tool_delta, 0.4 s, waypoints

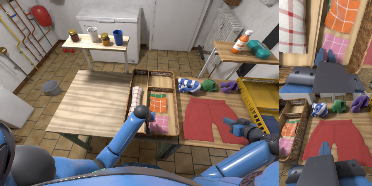R 478 630 267, -9 69 72, 99 0 12, 0. L 68 744 323, 26 94 24, 97 -25 -9, 17. Base. Head 6 54. Camera 818, 0 81 58, 100 0 0

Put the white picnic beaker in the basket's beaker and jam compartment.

R501500500500500500503 L508508459508506503500 B500500500
